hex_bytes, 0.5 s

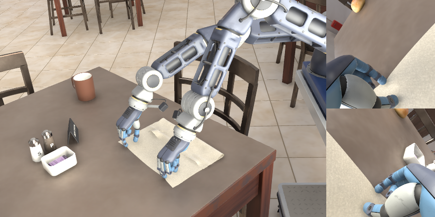R -163 728 1013, 0 100 0, -79 0 -61, 12, tips 13 23 104, 12 58 106, 6 36 62, -8 34 55. L -37 728 850, 0 100 0, 79 0 62, 13, tips 12 -21 104, 12 -58 105, 5 -37 62, -8 -34 56. Camera 1501, -4 52 86, 100 8 0

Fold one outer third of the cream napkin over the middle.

7F97A87FC800800800FFF80284980080B7B47FA8008008008008008007FE85A7EE800800800FAE8027BF80180E84F806800800800800800800
